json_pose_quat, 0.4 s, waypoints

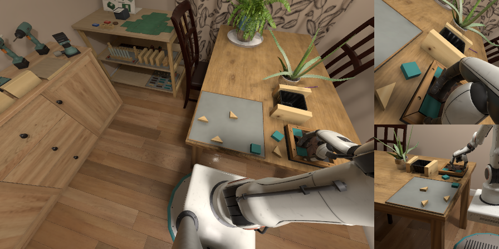R 379 -326 61, 1 1 -100, 100 1 1, 53, tips 20 29 176, 34 103 178, 9 103 178, -14 60 79, -31 59 72. Base. Camera 6 174 669, 50 14 -85, 27 -96 0
{"arm": {"position": [0.379, -0.326, 0.061], "rotation": [0.000, 0.704, 0.710, 0.004], "gripper": 0.053, "thumb": [0.020, 0.029, 0.176], "index": [0.034, 0.103, 0.178], "middle": [0.009, 0.103, 0.178], "ring": [-0.014, 0.060, 0.079], "little": [-0.031, 0.059, 0.072]}, "base": [0.000, 0.000, 0.000]}

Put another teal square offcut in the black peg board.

{"arm": {"position": [0.391, -0.311, 0.084], "rotation": [0.001, 0.704, 0.710, 0.005], "gripper": 0.054, "thumb": [0.021, 0.028, 0.177], "middle": [0.009, 0.104, 0.178], "ring": [-0.014, 0.060, 0.083], "little": [-0.030, 0.057, 0.076]}}
